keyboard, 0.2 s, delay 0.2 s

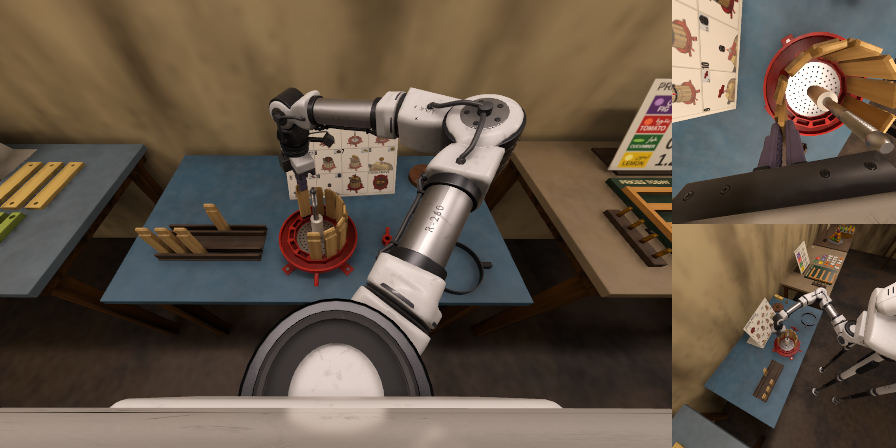R -98 486 485, 0 100 0, 49 0 -87, 7. Base. Head 0 54. Camera 1465, 0 81 58, 100 0 0

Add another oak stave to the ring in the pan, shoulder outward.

> d1 f5 w3 x7
